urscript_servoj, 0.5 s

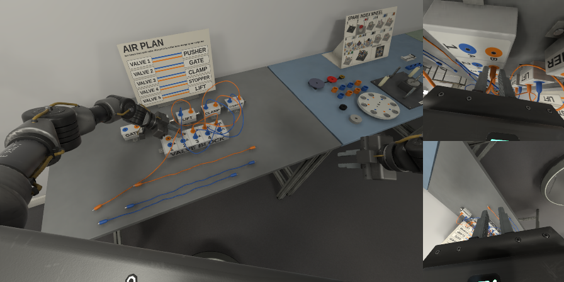R joints 62 71 -67 127 -63 -17 40, 471 -344 248, 41 28 -87, -89 -6 -45, 22. L joints 62 32 -91 48 -35 30 40, 652 239 59, 23 -67 -71, 95 33 0, 22. Torso joints 882. Base. Camera 123 10 748, 59 8 -81, 14 -99 0
servoj([1.0880, 1.2402, -1.1611, 2.2121, -1.1041, -0.3026, 0.6999]) # right
rq_move(203) # right
servoj([1.0817, 0.5508, -1.5957, 0.8389, -0.6051, 0.5196, 0.6966]) # left
rq_move(203) # left
set_torso([0.882])
set_base([0.000, 0.000, 0.0000])

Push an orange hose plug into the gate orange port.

servoj([1.0881, 1.2407, -1.1610, 2.2155, -1.1048, -0.3043, 0.7024]) # right
servoj([1.1215, 0.7002, -1.5561, 1.0302, -0.6658, 0.4789, 0.7135]) # left
set_base([0.000, 0.000, 0.0002])
